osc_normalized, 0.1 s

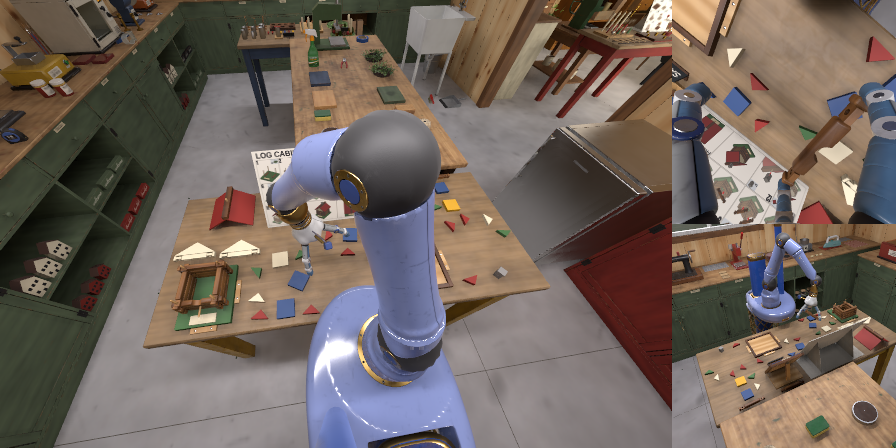R 366 144 157, 5 -26 -96, -10 96 -26, 142, tips 0 -91 141, 80 46 141, -81 47 140. Base. Head -8 55. Camera 11 141 769, 57 -8 -82, -14 -99 0

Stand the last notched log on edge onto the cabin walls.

[-0.043, 0.168, 0.026, -0.148, -0.045, 0.152, -1.00, 0.000, 0.000, 0.000, 0.000, 0.000, 0.000, 0.000, 0.000, 0.000, 0.000, 0.000, 0.000, 0.000, 0.000]
